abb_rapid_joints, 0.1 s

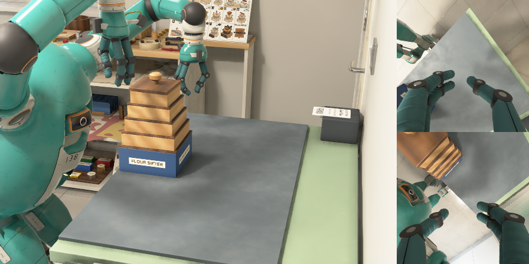R joints 157 79 -78 112 136 -110 115, 341 -184 313, 1 -1 -100, 76 -64 2, 52, tips 0 -35 146, 12 34 147, -12 34 147. L joints 131 101 -85 124 -67 93 96, 394 307 133, 0 0 -100, 72 70 0, 21, tips 0 16 146, 12 -23 146, -12 -22 146. Torso joints 380. Base. Camera 832 -1354 688, -23 90 -38, 97 25 1
T_ROB_R: MoveAbsJ [156.7,79.0,-77.8,111.5,135.8,-109.6,115.0], vmax, fine, tool0;
T_ROB_R: g_MoveTo 51.9;
T_ROB_R: Set_thumb [0.0,-35.2,145.7];
T_ROB_R: Set_index [11.5,33.8,146.6];
T_ROB_R: Set_middle [-11.5,33.7,146.7];
T_ROB_L: MoveAbsJ [130.8,101.2,-84.9,124.5,-66.9,93.4,95.7], vmax, fine, tool0;
T_ROB_L: g_MoveTo 21.4;
T_ROB_L: Set_thumb [0.0,15.8,145.8];
T_ROB_L: Set_index [11.5,-22.9,145.7];
T_ROB_L: Set_middle [-11.5,-22.4,146.3];
Set_torso [379.8];
Set_base [0.0,0.0,0.0];

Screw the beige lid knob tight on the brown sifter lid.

Stop;
